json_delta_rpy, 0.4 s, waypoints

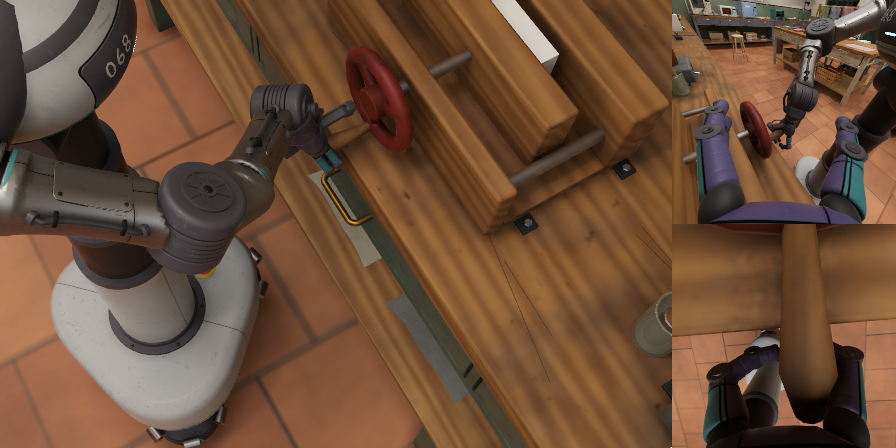R 304 114 -15, 25 27 -93, 70 -71 -2, 5, tips 0 -8 84, 8 8 85, -8 8 85. L 285 247 237, 15 -97 -20, -99 -15 0, 83, tips 0 50 96, 8 -49 97, -8 -49 97. Camera 433 -424 999, -8 39 -92, 97 25 2

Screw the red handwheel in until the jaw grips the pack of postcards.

{"right": {"position": {"x": -37.8, "y": 38.3, "z": 66.5}, "rotation": {"roll": 1.3, "pitch": 1.2, "yaw": 0.0}, "grip": 0.05, "thumb": {"thumb_x": 0.0, "thumb_y": -0.2, "thumb_z": 0.3}, "index": {"index_x": 0.0, "index_y": -0.3, "index_z": -0.8}, "middle": {"middle_x": 0.0, "middle_y": -0.3, "middle_z": 0.5}}, "left": {"position": {"x": -0.2, "y": 0.3, "z": 0.0}}}
